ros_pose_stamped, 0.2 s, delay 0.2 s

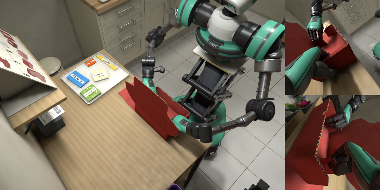R 532 -89 872, 56 -1 -83, 28 95 17, 0, tips 15 39 123, 20 52 125, 4 51 125, -12 52 120, -28 49 109. L 511 117 854, -1 -19 -98, 7 98 -19, 8, tips 13 -36 126, 22 -59 126, 4 -59 125, -12 -59 122, -29 -60 110. Base. Camera 965 363 1785, -41 -44 -80, -71 70 -3
right_pose: {position: {x: 0.5325, y: -0.0887, z: 0.8719}, orientation: {x: 0.160, y: 0.942, z: 0.043, w: 0.291}}
right_gripper: {position: 0.0000}
right_thumb: {thumb_x: 0.0152, thumb_y: 0.0394, thumb_z: 0.1229}
right_index: {index_x: 0.0203, index_y: 0.0517, index_z: 0.1251}
right_middle: {middle_x: 0.0035, middle_y: 0.0509, middle_z: 0.1255}
right_ring: {ring_x: -0.0117, ring_y: 0.0516, ring_z: 0.1196}
right_little: {little_x: -0.0280, little_y: 0.0492, little_z: 0.1093}
left_pose: {position: {x: 0.5113, y: 0.1168, z: 0.8538}, orientation: {x: -0.033, y: -0.995, z: 0.098, w: 0.001}}
left_gripper: {position: 0.0083}
left_thumb: {thumb_x: 0.0128, thumb_y: -0.0360, thumb_z: 0.1255}
left_index: {index_x: 0.0216, index_y: -0.0592, index_z: 0.1261}
left_middle: {middle_x: 0.0037, middle_y: -0.0594, middle_z: 0.1254}
left_ring: {ring_x: -0.0124, ring_y: -0.0589, ring_z: 0.1217}
left_little: {little_x: -0.0288, little_y: -0.0602, little_z: 0.1100}
base: {forward: 0.0000, left: 0.0000, turn_left: 0.000}

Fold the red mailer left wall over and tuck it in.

right_pose: {position: {x: 0.5330, y: -0.0882, z: 0.8628}, orientation: {x: 0.158, y: 0.945, z: 0.040, w: 0.284}}
right_thumb: {thumb_x: 0.0192, thumb_y: 0.0585, thumb_z: 0.1150}
right_index: {index_x: 0.0191, index_y: 0.0281, index_z: 0.1123}
right_middle: {middle_x: 0.0039, middle_y: 0.0478, middle_z: 0.1241}
right_ring: {ring_x: -0.0117, ring_y: 0.0515, ring_z: 0.1196}
right_little: {little_x: -0.0279, little_y: 0.0492, little_z: 0.1093}
left_pose: {position: {x: 0.5126, y: 0.1173, z: 0.8515}, orientation: {x: -0.028, y: -0.997, z: 0.077, w: 0.002}}
left_gripper: {position: 0.0000}
left_thumb: {thumb_x: 0.0128, thumb_y: -0.0509, thumb_z: 0.1212}
left_index: {index_x: 0.0210, index_y: -0.0525, index_z: 0.1240}
left_middle: {middle_x: 0.0043, middle_y: -0.0536, middle_z: 0.1234}
left_ring: {ring_x: -0.0112, ring_y: -0.0492, ring_z: 0.1176}
left_little: {little_x: -0.0255, little_y: -0.0530, little_z: 0.1079}
base: {forward: 0.0000, left: -0.0001, turn_left: 0.000}
